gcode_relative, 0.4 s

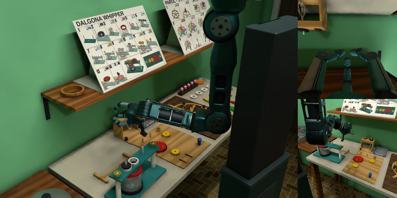R 482 133 1006, 90 22 -38, -2 88 47, 17, tips 0 -17 153, 15 9 152, -15 9 152. Base. Camera -525 797 1698, 68 -57 -45, -64 -77 0

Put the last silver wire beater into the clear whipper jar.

G91 G1 X42.8 Y-58.6 Z-15.0 A-0.2 B0.9 C-1.2 S17.3
